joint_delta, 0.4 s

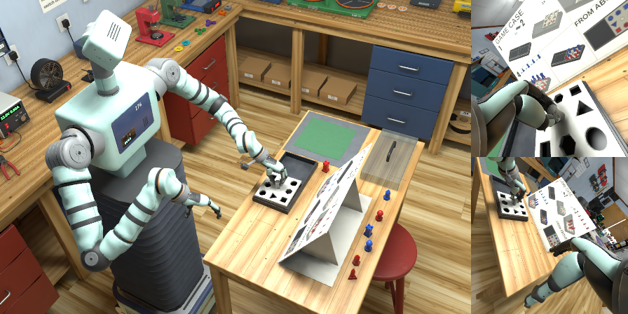R joints 32 36 -32 133 74 -115 72, 381 -101 204, 0 0 -100, 87 50 0, 81, tips 13 -10 103, 18 89 104, 3 90 105. L joints 18 38 -30 109 31 -85 87, 483 242 70, 15 -6 -99, -95 -29 -12, 8, tips 12 -28 104, 17 -50 106, 4 -46 105. Torso joints 354. Base. Camera 975 -812 1320, -39 61 -69, 87 49 -6

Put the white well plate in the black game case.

R500500500501500500500500t500500500i500500500m500500500 L503499504481528513491492t504485495i500514494m499503499 B500500500
